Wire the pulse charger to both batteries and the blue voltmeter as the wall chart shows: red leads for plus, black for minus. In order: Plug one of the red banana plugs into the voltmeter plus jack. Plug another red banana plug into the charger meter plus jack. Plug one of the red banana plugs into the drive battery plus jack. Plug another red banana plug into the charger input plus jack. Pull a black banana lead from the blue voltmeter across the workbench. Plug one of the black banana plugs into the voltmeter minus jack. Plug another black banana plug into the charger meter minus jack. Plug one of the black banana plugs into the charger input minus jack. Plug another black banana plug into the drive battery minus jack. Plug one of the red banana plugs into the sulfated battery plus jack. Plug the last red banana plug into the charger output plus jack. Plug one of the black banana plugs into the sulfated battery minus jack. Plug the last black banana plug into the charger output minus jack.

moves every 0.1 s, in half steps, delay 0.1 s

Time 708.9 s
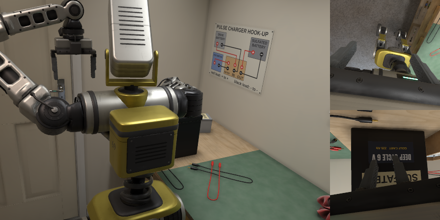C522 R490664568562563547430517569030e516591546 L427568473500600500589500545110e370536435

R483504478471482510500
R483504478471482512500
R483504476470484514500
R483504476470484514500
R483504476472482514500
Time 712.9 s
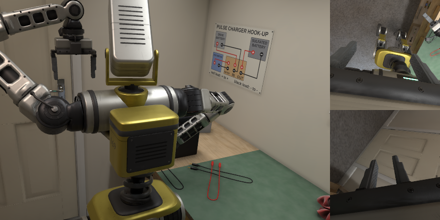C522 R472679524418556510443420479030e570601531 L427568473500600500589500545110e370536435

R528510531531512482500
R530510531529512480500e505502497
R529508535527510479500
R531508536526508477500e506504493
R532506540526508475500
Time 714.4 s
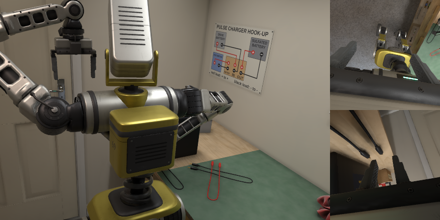C522 R496683555470570565408496462030e569600532 L427568473500600500589500545110e370536435

hold
hold
hold
R497506505502500500495
R496516509
R495524513
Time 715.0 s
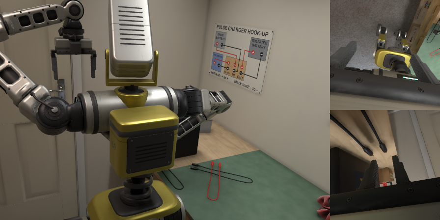C522 R497683557473570566407500462026e567600532 L427568473500600500589500545110e370536435

R495528515
R494528519502498500500
R492528517
R493524513
R496516509
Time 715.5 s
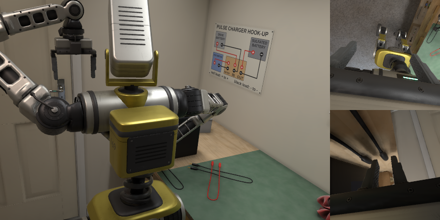C522 R495691562472569567408500461025e563604534 L427568473500600500589500545110e370536435

hold
R500502500
hold
hold
R500500500500500500475
hold
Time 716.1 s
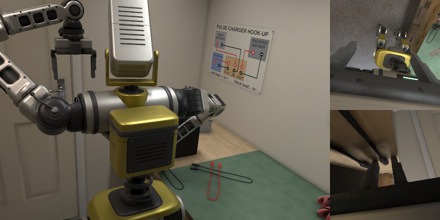C522 R495693563472569567408500462025e562605534 L427568473500600500589500545110e370536435

hold
hold
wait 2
R494472501
R485448501500502502500
R483452502496510507500
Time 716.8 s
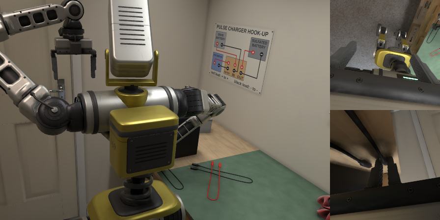C522 R494691563472569567408500461011e563604534 L427568474500600500589500545110e370536435

R484468507495518513500
R484480509496524518500
R484486507496528520500
R486488507496530520500
R488490509494530519500e484506509
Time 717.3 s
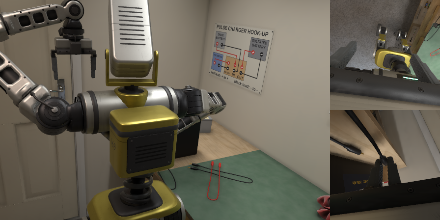C522 R490682564476568569403487478011e562603535 L427568473500600500589500545110e370536435

R488492509494528519500
R487494511495528521500
R490496510495530521500
R490496510494530519500
R490494510494528519500
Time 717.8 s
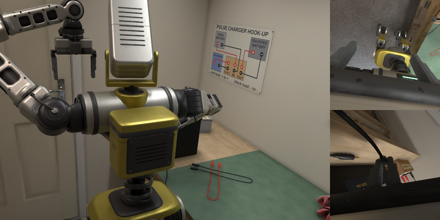C522 R487680567483568571406467509011e557607536 L427568473500600500589500545110e370536435

R491496510494528519500
R491496510496530520500
R491494510495530521500
R492492508495528521500
R494492509496528520500
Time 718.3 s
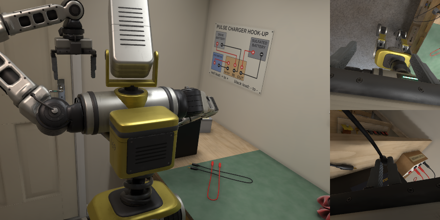C522 R484679570489569572418453533011e555609537 L427568473500600500589500545110e370536435

R493492511498528520500
R493492511499528522500
R493492511499530522500e487504501
R494490509499530520500
R494490509499528520500
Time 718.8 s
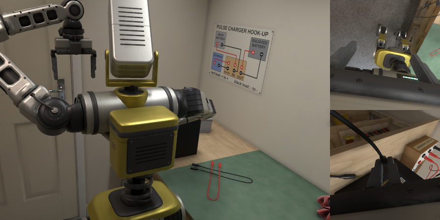C522 R483677572494569572441440553011e553611537 L427568473500600500589500545110e370536435

R496492509499528520500
R494492509499528522500
R494492509499528522500
R496492507499528520500
R496490507499528520500
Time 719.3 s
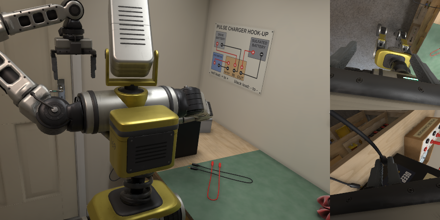C522 R481674575500569572473431567011e549615536 L427568473500600500589500545110e370536435

R494490507499530522500
R496492507499530520500
R496492507499528520500
R496490507501528521500
R498490510501528521500
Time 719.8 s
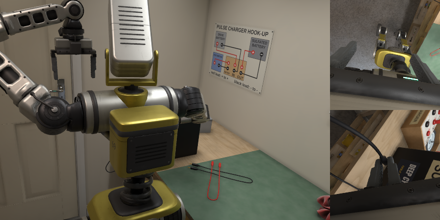C522 R480672577506570571503429570011e547617536 L427568473500600500589500545110e370536435

R500492510503528521500
R500492508503528521500e492504500
R500492508503528521500
R502490511503530521500
R502492509503530521500
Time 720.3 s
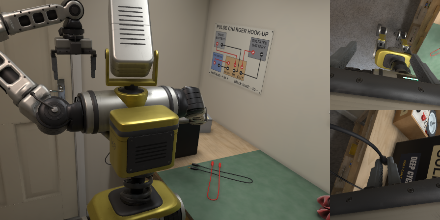C522 R480669579511570570535431563011e545619535 L427568473500600500589500545110e370536435

R502490509506528520500
R503492507506528520500
R503492507503528521500
R504492509503528521500
R504492509503530521500
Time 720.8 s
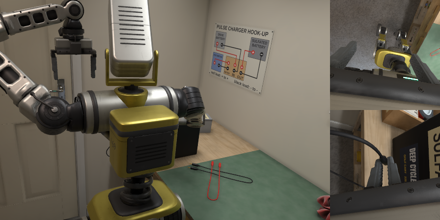C522 R480667581516570569563439547011e543622534 L427568473500600500589500545110e370536435

R505492507503530521500
R503492505503528521500
R505492505506528520500
R506492508508528520500e494504501
R506490508508528520500
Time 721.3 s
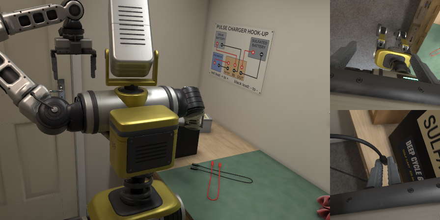C522 R482665583521571567584452525011e541624533 L427568473500600500589500545110e370536435

R506490508508530518500
R507492506508530518500
R506492508508528520500
R508490508508528520500
R508490508508528520500
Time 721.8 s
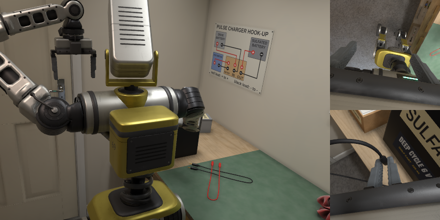C522 R483663585526571566595468497011e540626532 L427568473500600500589500545110e370536435

R509492506508528520500
R511492507508530518500
R511492507508530518500
R510492509508528520500
R511492507508526518500
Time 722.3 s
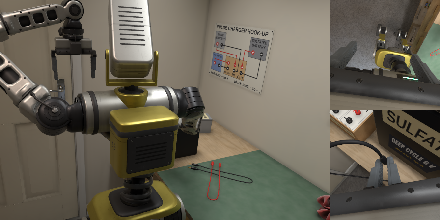C522 R486660587530571563594487469011e538628531 L427568473500600500589500545110e370536435

R509492504507522514500e498498500
R507496504504516511500
hold
hold
R500498500500500500500
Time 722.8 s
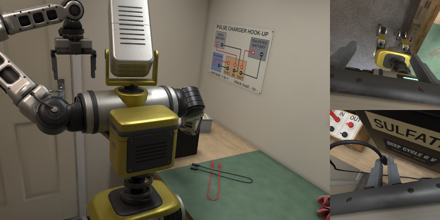C522 R488659589532572561588500453011e538629530 L427568473500600500589500545110e370536435

hold
hold
R498500500e507482516
Re512460527
Re513452532
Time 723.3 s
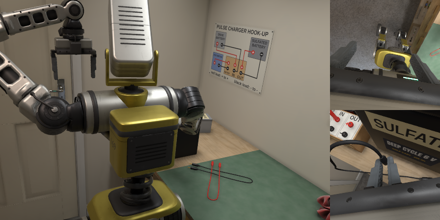C522 R488659588532572561588500453011e538627532 L427568473500600500589500545110e370536435

Re510450529
Re508450526
Re504448526
R500500500e501448523
Re498448520
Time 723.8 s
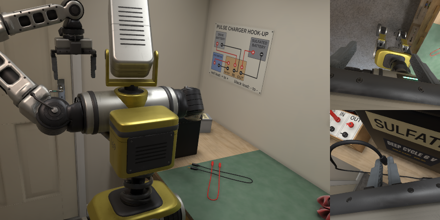C522 R488659589533572561588500453011e540614539 L427568473500600500589500545110e370536435

Re496448520
Re494448519
Re490448516
Re489446514
Re483446513
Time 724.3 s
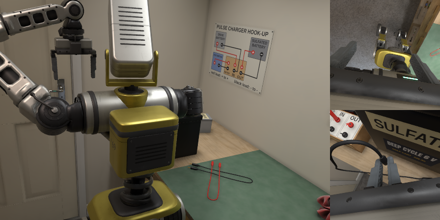C522 R488659589533572561588500453011e539600544 L427568474500600500589500545110e370536435

R500500500e486458509
hold
hold
hold
B502500500
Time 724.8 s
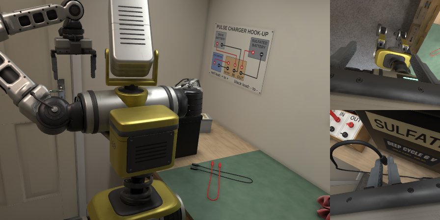C522 R488659589532572561588500453011e536591546 L427568473500600500589500545110e370536435

B510500500
B522500500
B536500500
B548500500
B556500500
